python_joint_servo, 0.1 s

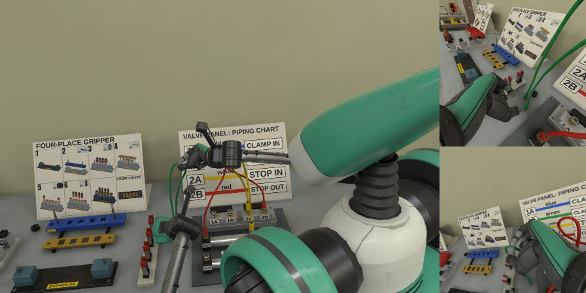R joints 74 18 -69 97 16 -74 132, 610 76 1156, 53 66 -53, 78 -63 0, 0, tips 18 36 107, 19 51 109, 7 44 66, -10 42 58, -22 40 53. L joints 28 36 -36 111 9 -69 100, 566 136 968, 42 -49 -77, -75 -66 0, 11, tips 15 -29 124, 16 -65 125, 6 -43 74, -10 -40 67, -22 -40 59. Torso joints 324. Base. Camera -236 436 1673, 76 -46 -45, -54 -84 -6
right.servo_j([1.288, 0.322, -1.196, 1.693, 0.283, -1.298, 2.304])
right.gripper.move(0.000)
right.move_thumb(0.018, 0.036, 0.107)
right.move_index(0.019, 0.051, 0.109)
right.move_middle(0.007, 0.044, 0.066)
right.move_ring(-0.010, 0.042, 0.058)
right.move_little(-0.022, 0.040, 0.053)
left.servo_j([0.491, 0.620, -0.637, 1.940, 0.153, -1.200, 1.749])
left.gripper.move(0.011)
left.move_thumb(0.015, -0.029, 0.124)
left.move_index(0.016, -0.065, 0.125)
left.move_middle(0.006, -0.043, 0.074)
left.move_ring(-0.010, -0.040, 0.067)
left.move_little(-0.022, -0.040, 0.059)
torso.move(0.324)
base.move(0.000, 0.000, 0.000)

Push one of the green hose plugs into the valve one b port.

right.move_thumb(0.018, 0.041, 0.104)
right.move_index(0.020, 0.046, 0.106)
right.move_ring(-0.010, 0.043, 0.058)
left.move_thumb(0.015, -0.028, 0.124)
left.move_middle(0.006, -0.043, 0.073)
left.move_ring(-0.010, -0.040, 0.066)
left.move_little(-0.021, -0.039, 0.059)
